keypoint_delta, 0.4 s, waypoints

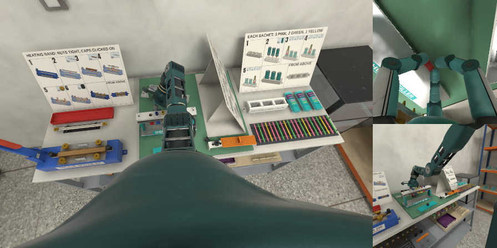R -105 728 473, -1 100 7, 79 -3 61, 17, tips 0 -22 152, 8 5 148, -17 10 151. Base. Head -7 62. Camera 773, 0 88 47, 100 0 0

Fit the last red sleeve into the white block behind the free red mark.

R498492502511499509489501491t500507497i501501500m509495496
